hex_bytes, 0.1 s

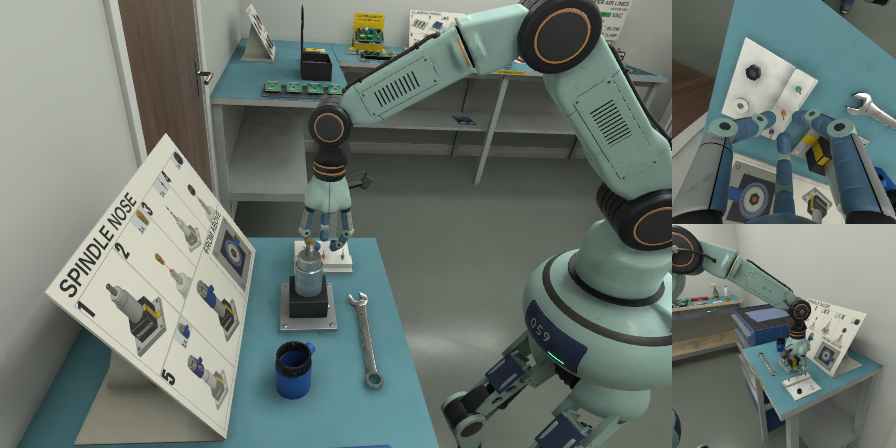R 11 486 687, 0 100 -1, 6 -1 -100, 22, tips 0 -19 146, 17 10 147, -16 10 146. Camera 553, 4 54 84, 100 -7 0

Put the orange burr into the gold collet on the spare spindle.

8027FF852800800800DF080081D8007C27E47F38307E77F2
